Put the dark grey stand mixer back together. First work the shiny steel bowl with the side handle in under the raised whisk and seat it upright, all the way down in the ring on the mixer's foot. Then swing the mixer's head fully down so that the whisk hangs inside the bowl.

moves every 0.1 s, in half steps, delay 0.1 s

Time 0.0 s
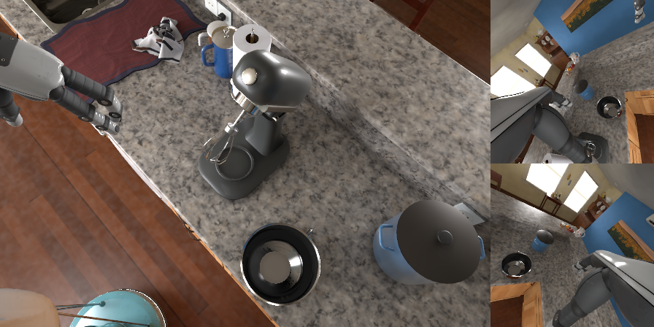C568 R462591222500600500600500497096t515488623i521606624m504606625e406588175 L446589303500600500400500503096t515512623i521394624m504394625e373590321

hold
R500504500e500504500 L500504500
R500516500e503516499 L500516500e502518501
R502534501e505534498 L502532501e504534501
R503548499e508542490 L502546501e503546503
R503558499e512544479 L502556501e499552508
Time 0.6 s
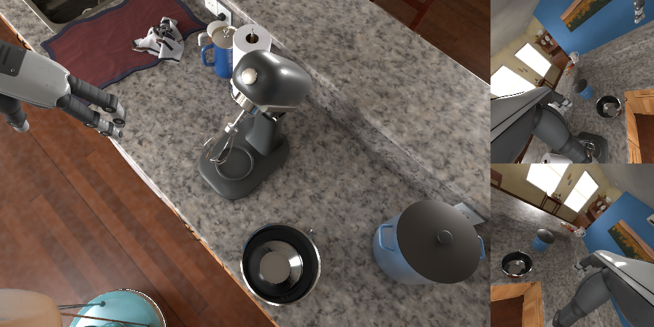C568 R462597222500600500600500497096t515488623i521606624m504606625e407594174 L447596303500600500400500503096t515512623i521394624m504394625e374596322

R500554500e511544483 L500554500e500550506
R500546500e506544496 L501546498e504546501
R500542500e504544500 L500542500e504544500
R500544500e506544496 L500546500e504546501
R500544500e506544496 L500546500e503546503
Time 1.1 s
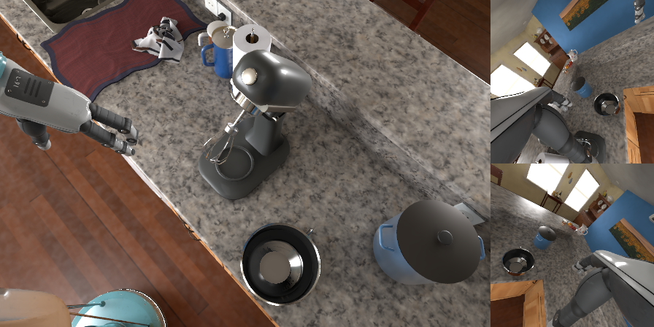C568 R462610222500600500600500497096t515488623i521606624m504606625e409606172 L447609303500600500400500503096t515512623i521394624m504394625e374609323

R498542499e505542498 L500542500e504544501
R498534499e500542506 L498532499e504540495
R498520499e497532514 L497520501e505528493
R497506501 L497506501
hold
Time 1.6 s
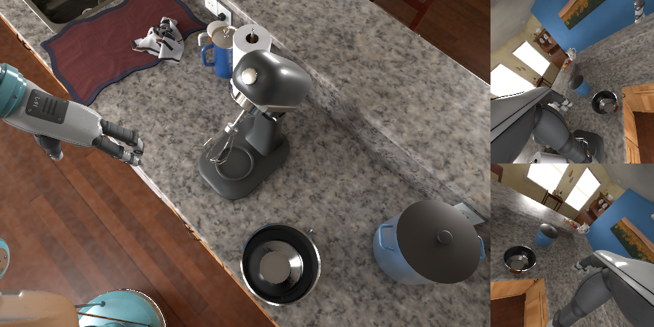C568 R462617222500600500600500497096t515488623i521606624m504606625e409614173 L447615303500600500400500503096t515512623i521394624m504394625e375618322

hold
hold
hold
hold
L504506501
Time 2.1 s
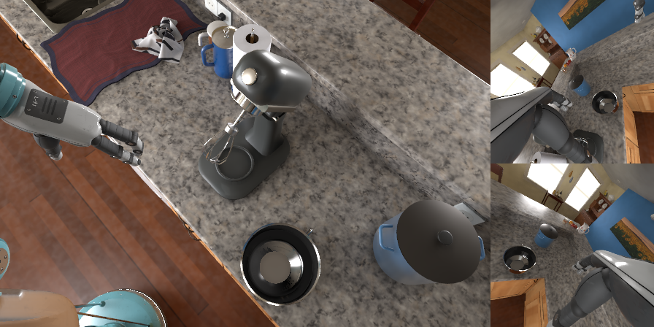C568 R462617222500600500600500497096t515488623i521606624m504606625e409614173 L447615303500600500400500503096t515512623i521394624m504394625e375617322

L512518507500502500500
L525536514
L539556521498504499500e521540536
L548574527497506497500e527556549
L551590528496508494500e526570555
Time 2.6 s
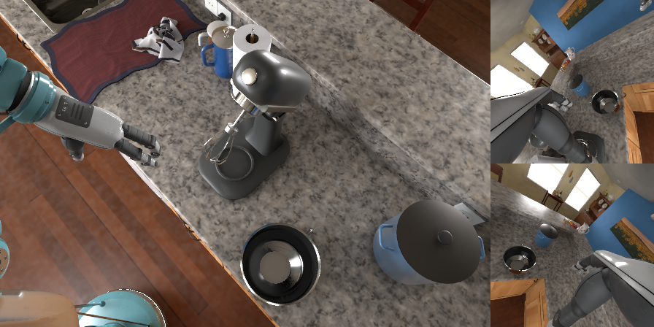C568 R462617221500600500600500497096t515488623i521606624m504606625e409614173 L454626307501600499400501506096t515512623i521394624m504394625e378625329

L552602526497510492500e524582556
L550612521495510490500e520594555
L546616515494510487500e513606552
L535616509494510483500e504614546
L526610504493508480500e491618540
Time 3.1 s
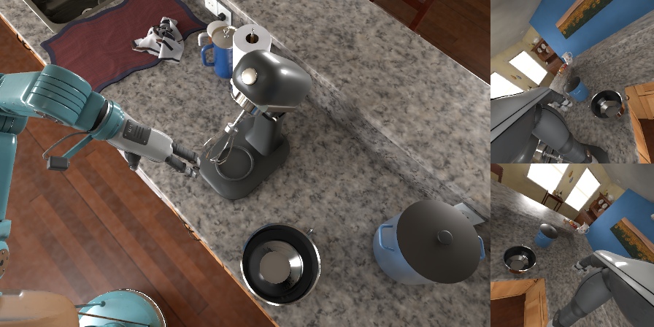C568 R462617222500600500600500497096t515488623i521606624m504606625e409614173 L467655312511599494402512514096t515512623i521394624m504394625e383650343

L516600497491506478500e487616529
L507588494491506478500
L498576493491504478500
L495562492493502478500e466590504
L490548492494500481500
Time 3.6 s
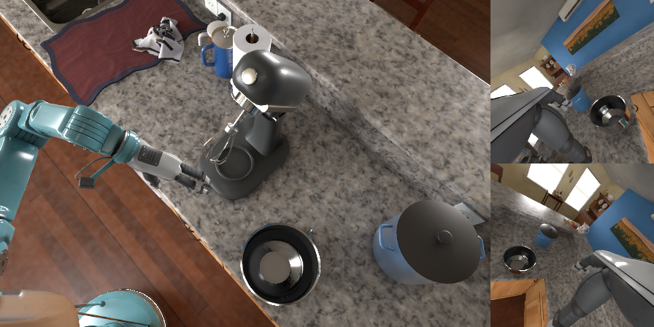C568 R462617222500600500600500497096t515488623i521606624m504606625e409614173 L469677310531594487407533517096t515512623i521394624m504394625e377678347

L488536493495500485500
L489524494496500488500
L495514496498500493500
L498506499
hold
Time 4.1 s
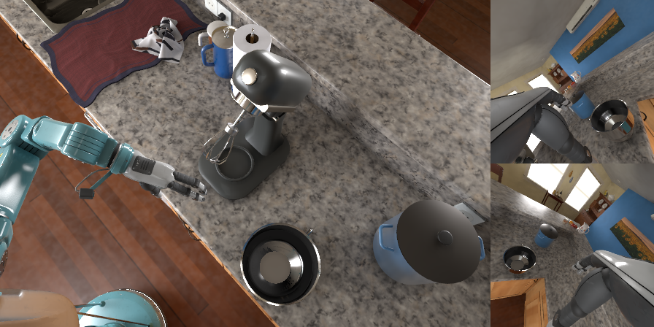C568 R462617222500600500600500497096t515488623i521606624m504606625e409614173 L467683309539591485410541515096t515512623i521394624m504394625e372688346

hold
L514514490t500499500i500501500m500501500
L531532480t500494501i500506501m500507500
L546550468t500489501i500511501m500512500
L555562461t500485501i500514501m500512500
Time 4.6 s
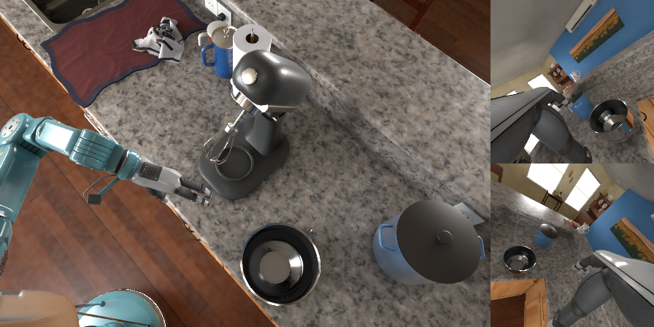C568 R462617222500600500600500497096t515488623i521606624m504606625e409614173 L473688305539591485410541516091t515506624i521401625m504400625e374685347

L559568458i500511500m500512500
L560570459t500492501i500504501m500502500
L562568459499498497500t500498500i500500499m500501500
L563568458t500496500i500502500m500501500e578420480
L566566456t500486499i500510500m500506500e590442472
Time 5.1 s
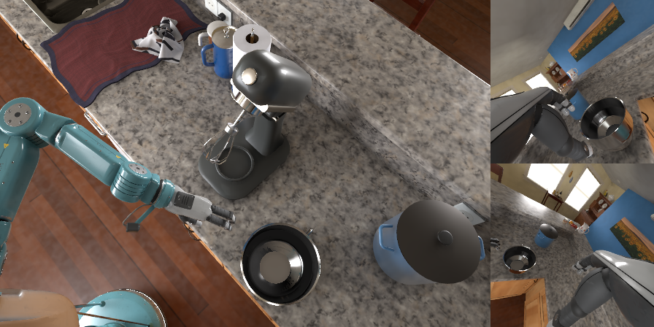C568 R462617222500600500600500497096t515488623i521606624m504606625e409614173 L489706295539591485410541515070t515494625i521411625m504409625e387665345

L566566455500502500500t500501500i500501500m500501500
L564564454t500504500m500501500e597482458
L561564457e589496457
L548552465e570504462
L533538476e547506473
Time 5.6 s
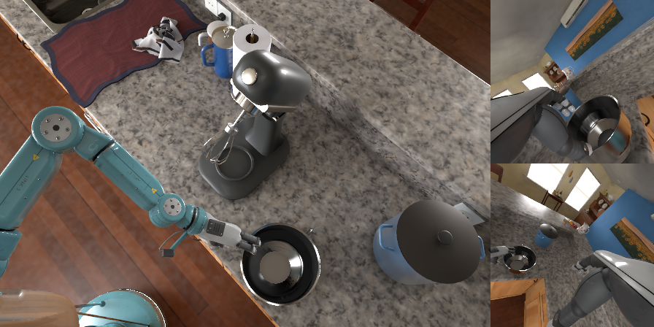C568 R462617222500600500600500497096t515488623i521606624m504606625e409614173 L504723284538591485410541516067t515494625i521412625m504411625e410660335

L516518487e525504484
hold
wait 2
L502500501
hold
L500498504
